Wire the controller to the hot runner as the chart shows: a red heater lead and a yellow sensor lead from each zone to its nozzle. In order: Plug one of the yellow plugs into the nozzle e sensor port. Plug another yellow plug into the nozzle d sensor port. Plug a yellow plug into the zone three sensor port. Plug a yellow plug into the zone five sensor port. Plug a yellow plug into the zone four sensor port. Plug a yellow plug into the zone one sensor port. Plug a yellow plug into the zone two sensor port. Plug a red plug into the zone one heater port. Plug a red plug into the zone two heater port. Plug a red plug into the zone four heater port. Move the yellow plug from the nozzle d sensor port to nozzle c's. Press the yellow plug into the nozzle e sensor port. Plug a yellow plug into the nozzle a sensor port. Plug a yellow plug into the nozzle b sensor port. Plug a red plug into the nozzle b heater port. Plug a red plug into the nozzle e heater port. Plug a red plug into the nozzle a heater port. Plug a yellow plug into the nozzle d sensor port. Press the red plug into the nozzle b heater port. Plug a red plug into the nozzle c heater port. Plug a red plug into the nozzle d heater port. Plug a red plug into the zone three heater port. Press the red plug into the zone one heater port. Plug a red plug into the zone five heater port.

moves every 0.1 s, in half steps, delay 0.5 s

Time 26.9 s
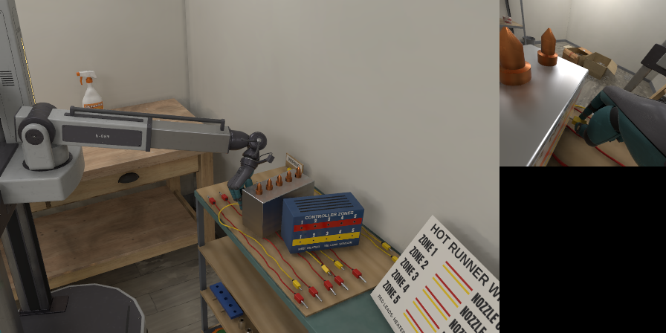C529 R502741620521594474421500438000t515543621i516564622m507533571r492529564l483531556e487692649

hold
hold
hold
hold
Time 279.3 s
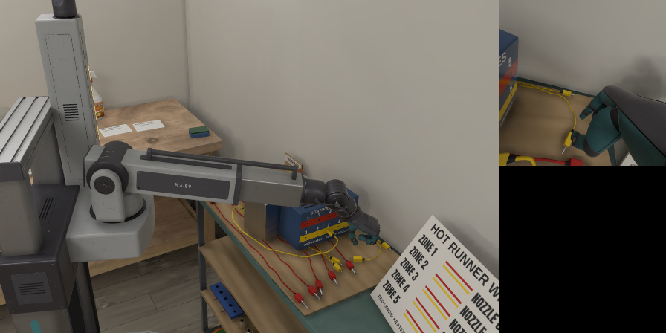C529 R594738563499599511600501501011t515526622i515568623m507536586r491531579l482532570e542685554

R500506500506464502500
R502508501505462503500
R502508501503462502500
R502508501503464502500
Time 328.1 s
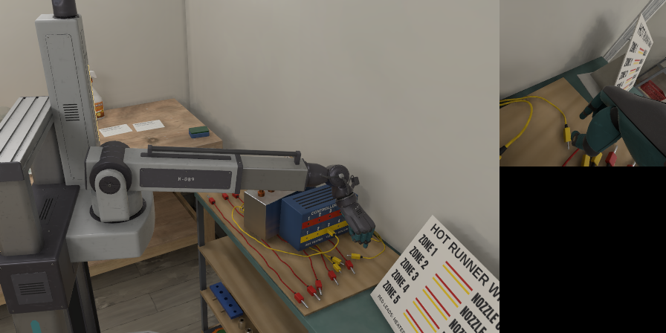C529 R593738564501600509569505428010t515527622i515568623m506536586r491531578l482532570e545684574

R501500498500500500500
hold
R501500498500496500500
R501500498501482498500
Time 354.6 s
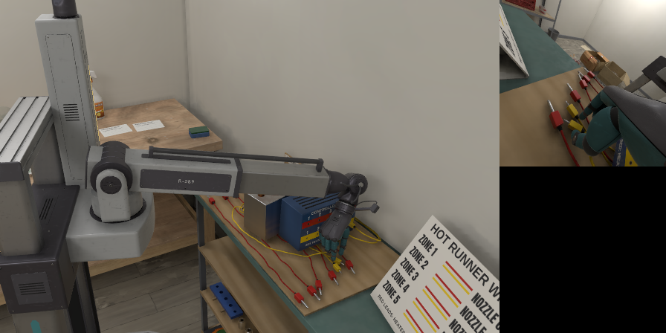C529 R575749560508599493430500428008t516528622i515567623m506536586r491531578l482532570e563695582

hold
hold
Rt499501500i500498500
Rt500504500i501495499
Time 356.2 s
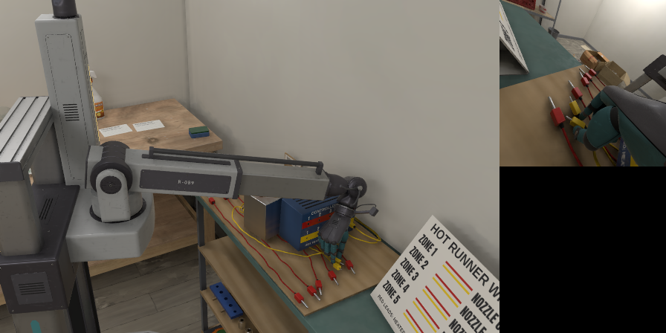C529 R574751560508599492430500428000t516536622i515566623m506536586r491531578l482532570e563697582

Rt501514493i502483496m500499498r500499498l501500499
Rt504530483i506467488m500498496r500499496l501499496
Rt507539472i510455477l502499496
Rm500498496r500499496l502499496
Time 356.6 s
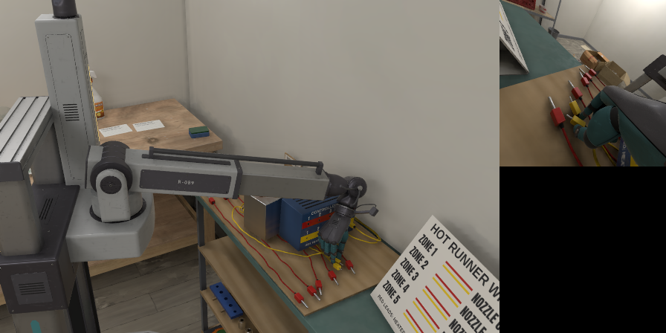C529 R574751560508599492430500428000t516539622i515566623m506536586r491531578l482532570e563697582

Ri509457478m500498496r500499496l502500496
Rt506537474m501498496r500499496l501499496
Rm501498496r500499496l501499496
Rm501498496r500499496l500499496
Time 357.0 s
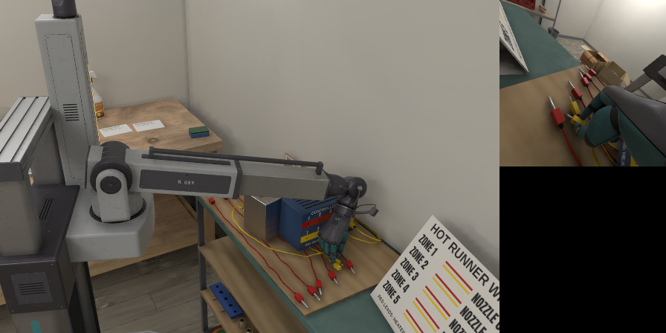C529 R574751560508599492430500428000t516542621i516564622m506536585r491531576l482532568e563697582

hold
Rm500499496r500499496l500500498
Ri509457477r500499496l500501498
hold
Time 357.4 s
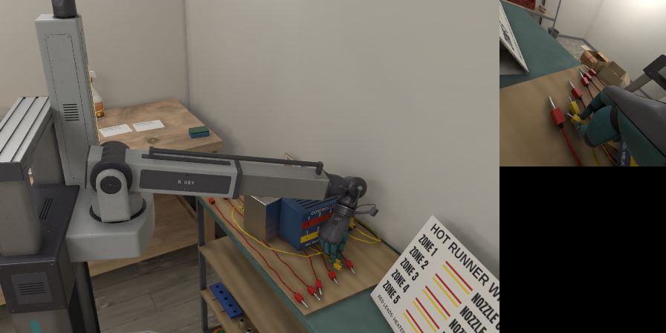C529 R574751560508599492430500428000t517543620i516563622m506536583r492530572l484531563e563698582

Rm500499496r500500497
hold
Rm500499496r500501497
R502500497m500499496
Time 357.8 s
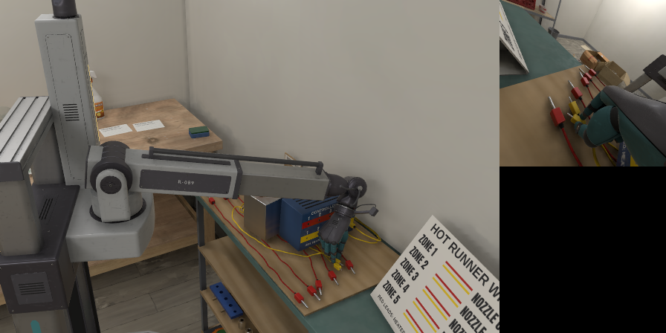C529 R574751560508599492430500428000t517544620i516563622m507535582r492529569l483530559e563697582

R501492498
R503484499m501499496
R501480498t505535475i509458478m501499496r500500498l501500500
R501482498t505534477i508459480
R501490498t506536474i509457477m500499497
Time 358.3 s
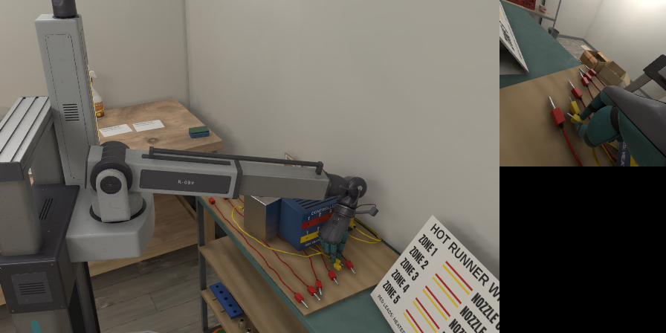C529 R574751560508599492430500428000t517544620i516563622m506535577r492528565l483531557e563697582

hold
Rl500500501
hold
hold
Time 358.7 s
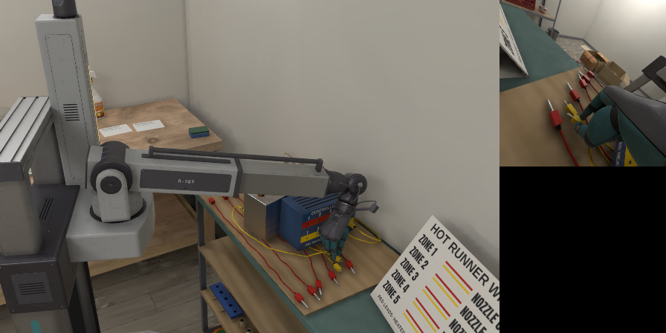C529 R574748561508599493430500428000t516544620i516563622m507534572r492529564l483531556e563695582

hold
R503500495t506532479i508461481
R506498492t507535475i509457477
R507498490
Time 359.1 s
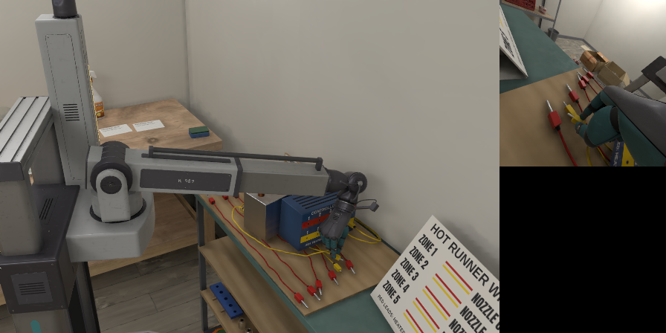C529 R574747561508599493430500428000t516544620i516563622m507533570r492528564l483531556e563694582

R510500490
R510500490
R500500500
hold
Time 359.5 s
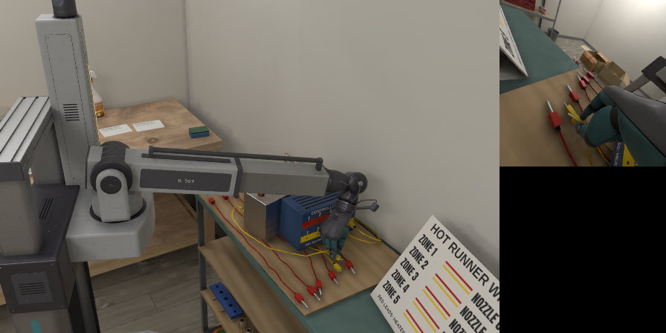C529 R575747560508599493430500428000t515544620i516563622m507533570r492529564l483531556e563694582

Rt513534475i509458478
hold
hold
hold
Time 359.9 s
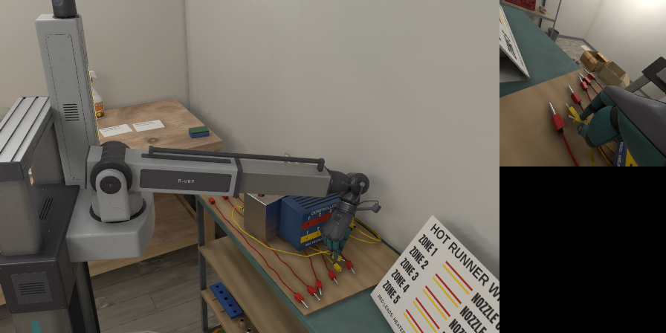C529 R575747559508599493430500429000t511545619i516562622m507533570r492529564l483531556e564694581

hold
hold
hold
hold
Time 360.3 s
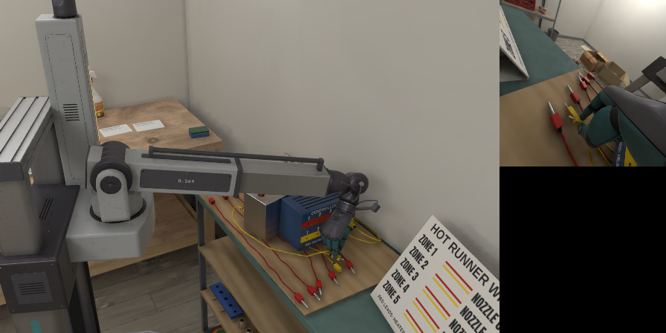C529 R575747560508599493430500429000t512545619i516562622m507533570r492529564l483531556e564694581

Rt513534475
hold
hold
hold
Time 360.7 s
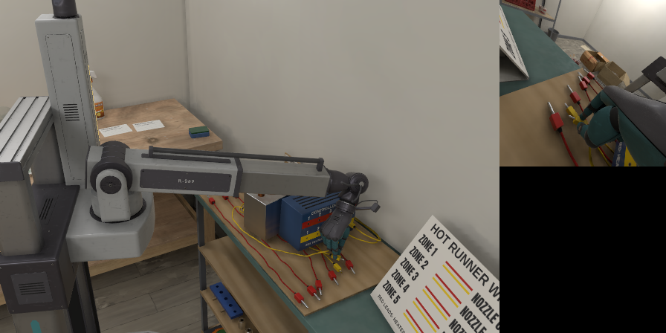C529 R575747560508599493430500429000t512545619i516562622m507533570r492529564l483531556e564694581

hold
hold
hold
hold
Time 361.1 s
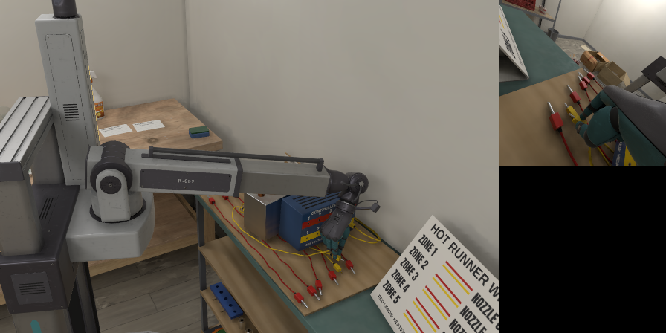C529 R575747560508599493430500429000t516545620i516562622m507533570r492529564l483531556e564694581

hold
Rt506534476
hold
hold
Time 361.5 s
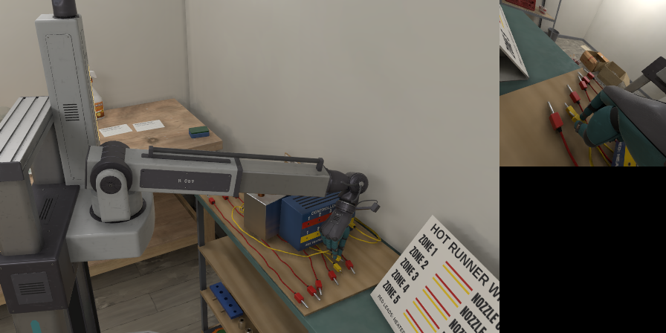C529 R575747560508599493430500428000t518545620i516562622m507533570r492529564l483531556e563694581

hold
hold
hold
hold
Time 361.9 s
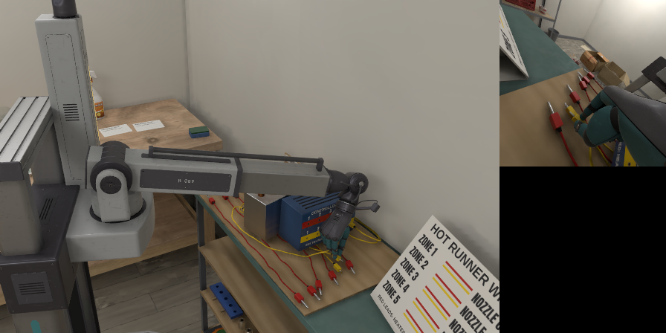C529 R575747560508599493430500428000t518545620i516562622m507533570r492529564l483531556e563694581

hold
hold
hold
hold
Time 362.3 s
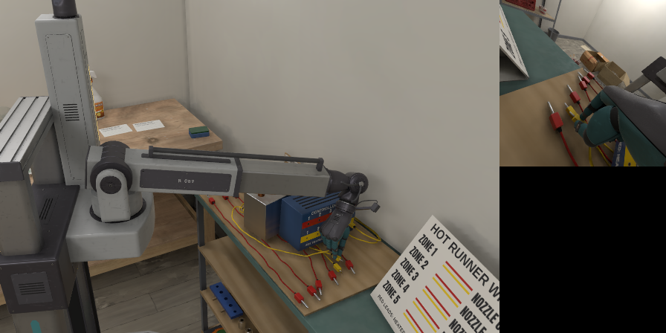C529 R575747560508599493430500428000t519545620i516562622m507533570r492529564l483531556e563694581

hold
Rt504533477
hold
hold
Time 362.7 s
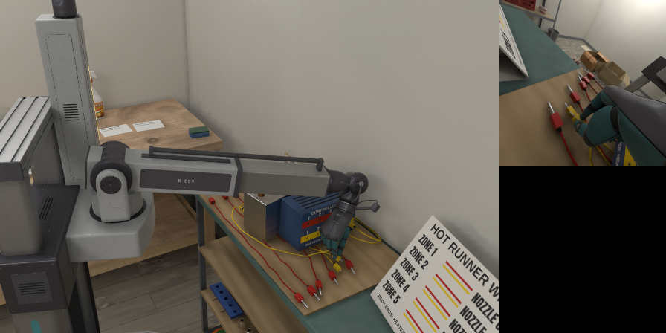C529 R575747560508599493430500428000t519545620i516562622m507533570r492529564l483531556e563694581

hold
hold
hold
hold
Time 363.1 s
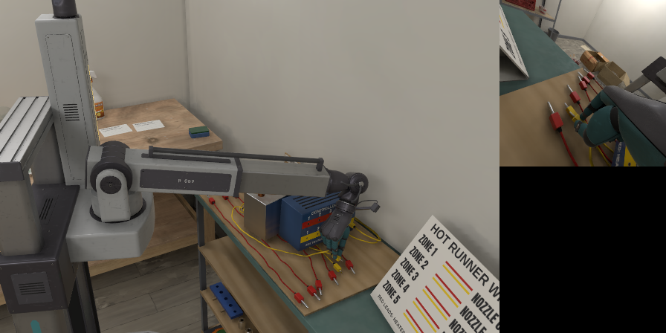C529 R575747560508599493430500428000t519545620i516562622m507533570r492529564l483531556e563694581

hold
hold
hold
hold
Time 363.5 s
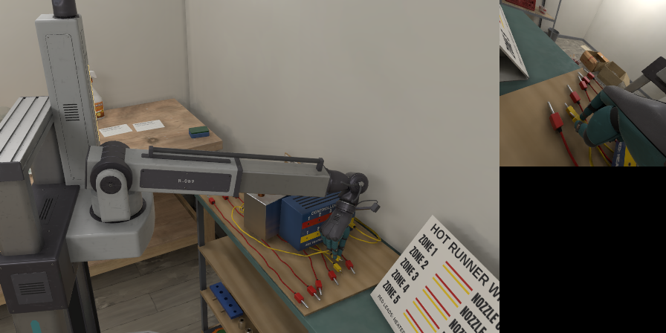C529 R575747560508599493430500428000t518545619i516563622m507533570r492529564l483531556e564694581

hold
hold
hold
hold
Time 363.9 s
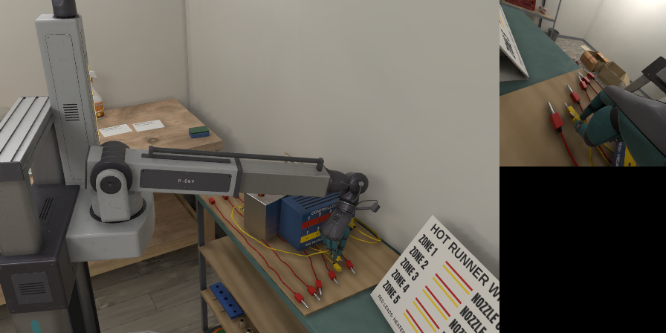C529 R575747560508599493430500428000t518545619i516563622m507533570r492529564l483531556e564694581

hold
hold
hold
hold
hold
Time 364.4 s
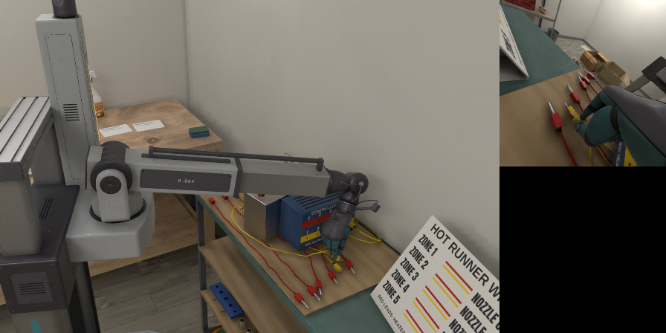C529 R575747560508599493430500428000t518545620i516563622m507533570r492529564l483531556e564694581

Rt504533478i509457477
hold
hold
hold
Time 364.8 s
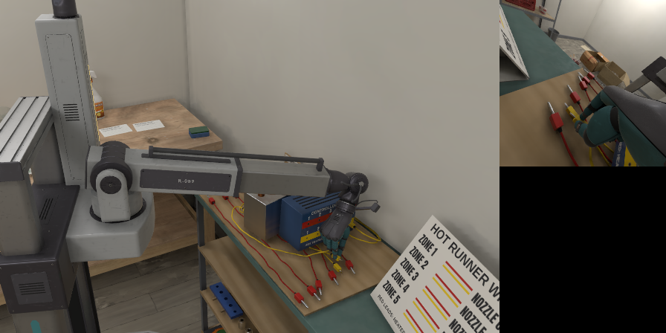C529 R575747560508599493430500428000t518545620i516563622m507533570r492529564l483531556e564694581

hold
hold
hold
hold
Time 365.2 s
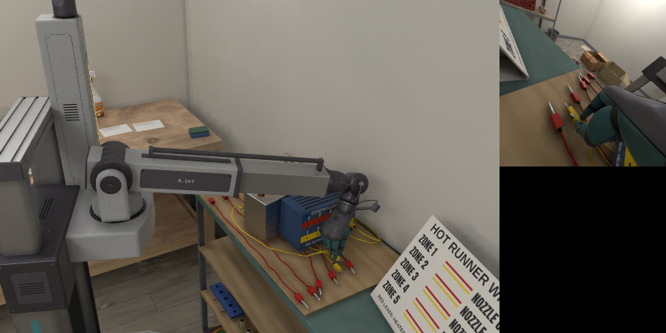C529 R575747560508599493430500428000t517545620i516562622m507533570r492529564l483531556e564694581

hold
hold
hold
hold
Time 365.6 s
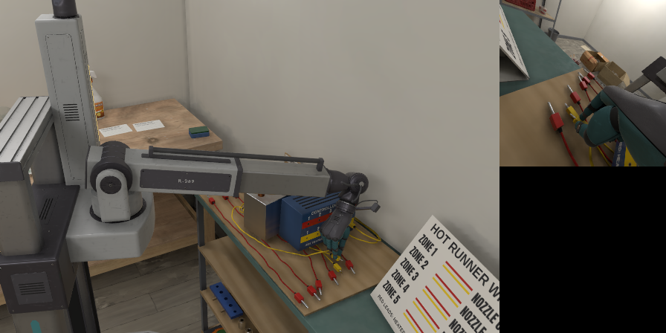C529 R575747560508599493430500428000t516545620i516562622m507533570r492529564l483531556e564694581

hold
hold
hold
hold
